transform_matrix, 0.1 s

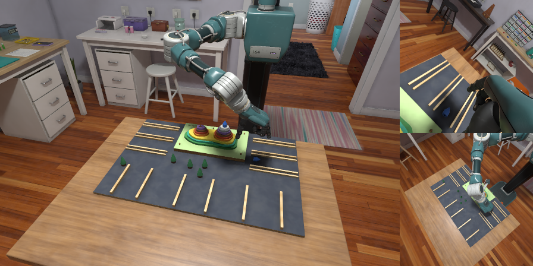R 559 6 129, 0 1 -100, -20 98 1, 66, tips 15 -9 124, 17 101 125, 6 43 75, -10 41 63, -21 39 58. Camera 1282 -31 667, -78 -17 -60, -21 98 0
matrix: -0.980 -0.200 -0.005 0.559 -0.200 0.980 0.011 0.006 0.002 0.012 -1.000 0.129; gripper: 0.066; thumb: 0.015 -0.009 0.124; index: 0.017 0.101 0.125; middle: 0.006 0.043 0.075; ring: -0.010 0.041 0.063; little: -0.021 0.039 0.058

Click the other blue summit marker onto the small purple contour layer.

matrix: -0.980 -0.200 -0.004 0.559 -0.200 0.980 0.012 0.006 0.002 0.012 -1.000 0.129; gripper: 0.071; thumb: 0.015 -0.012 0.123; index: 0.016 0.105 0.124; ring: -0.010 0.041 0.064; little: -0.021 0.039 0.059
